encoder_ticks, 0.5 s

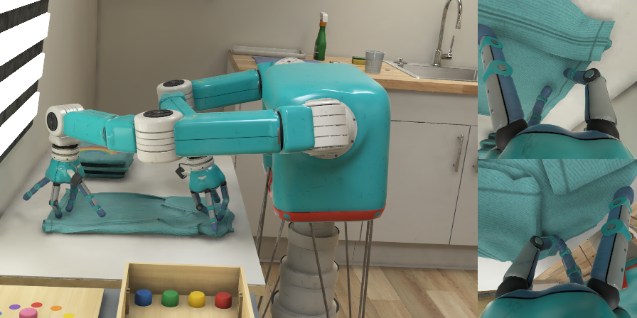R joints 84 12 -77 101 96 -84 -73, 243 56 763, -33 0 -94, -94 4 33, 0, tips 0 -4 123, 91 0 113, 0 4 123, -91 0 113. L joints 86 21 -72 52 -95 83 119, 593 78 763, 2 -3 -100, 31 95 -2, 30, tips 0 22 123, 95 0 110, 0 -22 123, -96 0 108. Torso joints 312. Base. Camera 297 1572 1343, -6 -96 -28, -100 4 8
3007,2180,1171,3201,3142,1091,1213,0,0,-4,123,91,0,113,0,4,123,-91,0,113,3032,2288,1223,2634,963,2996,3402,30,0,22,123,95,0,110,0,-22,123,-96,0,108,312,0,0,2048

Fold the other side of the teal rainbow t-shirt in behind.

2994,2176,1155,3198,3134,1091,1190,0,0,23,99,88,0,115,0,-33,83,-88,0,116,3022,2275,1221,2607,965,2988,3384,30,0,21,123,97,0,108,0,-22,123,-96,0,108,312,0,0,2048
